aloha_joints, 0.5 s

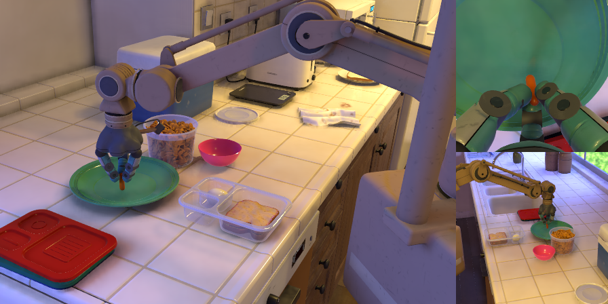R joints -57 74 117 0 90 -108, 444 628 66, 0 0 -100, -97 26 0, 7, tips 0 -12 119, 13 7 122, -13 8 122. Torso joints 255. Camera -606 720 602, 86 -29 -42, -30 -95 4
[-0.988, 1.299, 2.034, -0.001, 1.568, -1.889, 0.06, 0.000, -0.012, 0.119, 0.013, 0.007, 0.122, -0.013, 0.008, 0.122, 0.255]

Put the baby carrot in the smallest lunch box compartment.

[-0.999, 1.091, 2.124, -0.010, 1.533, -1.878, 0.00, 0.000, -0.011, 0.119, 0.010, 0.007, 0.121, -0.010, 0.006, 0.120, 0.255]
